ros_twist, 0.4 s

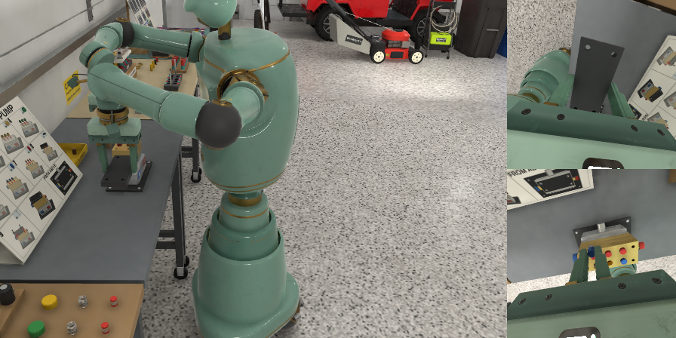R 442 35 1033, 1 1 -100, -21 -98 -1, 13. L 398 320 1053, 0 0 -100, 98 -21 0, 58. Base. Camera 331 1276 1567, -24 -84 -49, -97 25 4

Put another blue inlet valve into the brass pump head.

right_twist: {linear: {x: -0.136, y: -0.035, z: -0.012}, angular: {x: 0.00, y: 0.00, z: 0.00}}
right_gripper: {position: 0.008}
left_twist: {linear: {x: 0.000, y: 0.000, z: 0.000}, angular: {x: 0.00, y: 0.00, z: 0.00}}
left_gripper: {position: 0.033}
cmd_vel: {linear: {x: 0.000, y: 0.000}, angular: {z: 0.000}}
